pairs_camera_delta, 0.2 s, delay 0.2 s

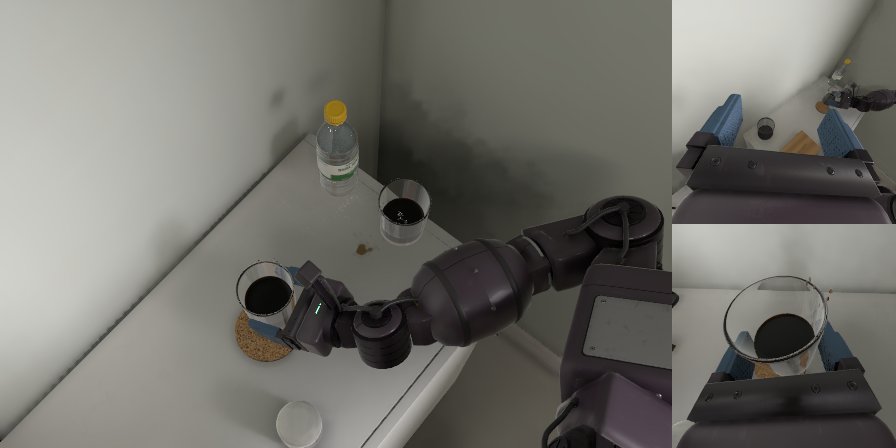R -87 110 1025, -84 -19 50, 40 -84 36, 75. L -436 340 521, -1 -76 65, 100 -3 -1, 94. Camera 1067, -3 -41 -91

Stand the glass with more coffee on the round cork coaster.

R: position x=-11 y=+31 z=+19 rotation rx=-0.1 ry=-2.4 rz=-5.7 grip=-10 | L: position x=+0 y=+0 z=+0
